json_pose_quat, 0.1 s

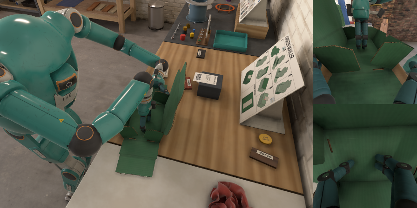R 467 -16 19, 0 0 -100, -7 100 0, 48, tips 0 -34 145, 12 32 146, -12 31 146. L 455 122 37, -6 -98 -17, -100 6 0, 126, tips 0 102 126, 12 -104 127, -12 -102 129. Base. Camera 631 -620 742, -14 71 -70, 98 20 1
{"right": {"position": [0.467, -0.016, 0.019], "rotation": [0.002, -0.037, 0.999, 0.002], "gripper": 0.048, "thumb": [0.000, -0.034, 0.145], "index": [0.012, 0.032, 0.146], "middle": [-0.012, 0.031, 0.146]}, "left": {"position": [0.455, 0.122, 0.037], "rotation": [0.468, 0.523, -0.560, 0.440], "gripper": 0.126, "thumb": [0.000, 0.102, 0.126], "index": [0.012, -0.104, 0.127], "middle": [-0.012, -0.102, 0.129]}, "base": [0.000, 0.000, 0.000]}

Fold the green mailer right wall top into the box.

{"right": {"position": [0.467, -0.018, 0.009], "rotation": [0.000, -0.036, 0.999, 0.001], "gripper": 0.049, "thumb": [0.000, -0.034, 0.146], "index": [0.012, 0.032, 0.147], "middle": [-0.012, 0.032, 0.146]}, "left": {"position": [0.451, 0.121, 0.037], "rotation": [0.469, 0.523, -0.560, 0.440], "index": [0.012, -0.103, 0.128], "middle": [-0.012, -0.102, 0.128]}}
